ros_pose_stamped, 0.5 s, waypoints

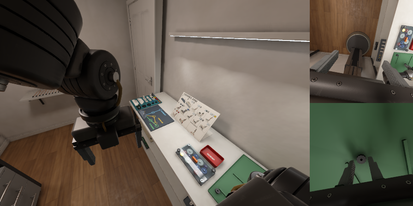R 88 -616 39, 0 0 -100, 5 100 0, 34. L 316 -1 537, 0 0 -100, 0 -100 0, 110. Base. Head -23 34. Camera 131 -35 799, 76 -32 -57, -39 -92 0
right_pose: {position: {x: 0.0876, y: -0.6164, z: 0.0387}, orientation: {x: 0.023, y: 1.000, z: 0.002, w: 0.002}}
right_gripper: {position: 0.0336}
left_pose: {position: {x: 0.3162, y: -0.0014, z: 0.5367}, orientation: {x: 1.000, y: 0.001, z: 0.000, w: 0.000}}
left_gripper: {position: 0.1100}
base: {forward: 0.0000, left: 0.0000, turn_left: 0.000}
head: {pan: -0.399, tilt: 0.601}

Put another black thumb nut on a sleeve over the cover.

right_pose: {position: {x: 0.0878, y: -0.6163, z: 0.0183}, orientation: {x: -0.044, y: 0.999, z: 0.002, w: 0.002}}
right_gripper: {position: 0.0000}
left_pose: {position: {x: 0.3165, y: -0.0011, z: 0.5366}, orientation: {x: 1.000, y: 0.001, z: 0.000, w: 0.000}}
